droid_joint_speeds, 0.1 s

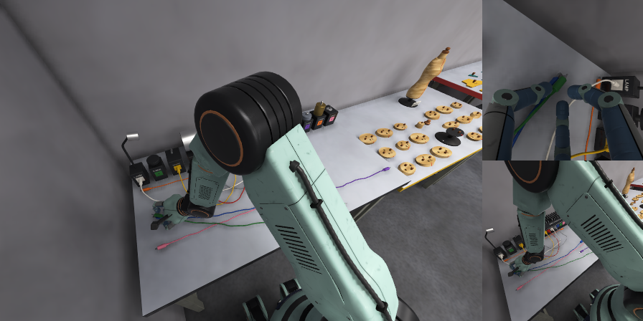R joints -26 32 124 -34 -32 64, 440 332 50, 44 60 -67, 89 -20 41, 21, tips 0 -24 147, 13 8 146, -14 8 147. Torso joints 255. Base. Camera 47 181 681, 62 -24 -75, -37 -93 0

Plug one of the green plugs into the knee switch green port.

[0.25, 0.31, 0.07, -0.30, -0.89, -0.07, 0.85, 0.000, 0.000, 0.000, 0.000, 0.000, 0.000, 0.000, 0.000, 0.000, 0.000, 0.000, 0.000, 0.00]
